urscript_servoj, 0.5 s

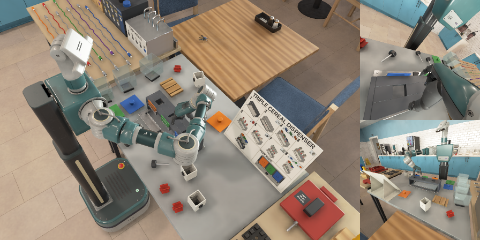R joints 85 57 -92 97 122 -96 -105, 420 -211 153, -2 -1 -100, -82 57 1, 56, tips 15 -2 125, 15 94 126, 6 44 74, -10 41 65, -22 39 59. Torso joints 651. Base. Camera -67 -862 1320, 34 47 -82, 81 -59 0
servoj([1.4768, 1.0006, -1.6029, 1.6901, 2.1323, -1.6706, -1.8395])
rq_move(107)
set_thumb([0.015, -0.002, 0.125])
set_index([0.015, 0.094, 0.126])
set_middle([0.006, 0.044, 0.074])
set_ring([-0.010, 0.041, 0.065])
set_little([-0.022, 0.039, 0.059])
set_torso([0.651])
set_base([0.000, 0.000, 0.0000])

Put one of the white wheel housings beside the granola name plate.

servoj([1.4515, 0.9419, -1.5605, 1.6138, 2.1277, -1.2993, -1.3290])
rq_move(109)
set_thumb([0.015, -0.001, 0.125])
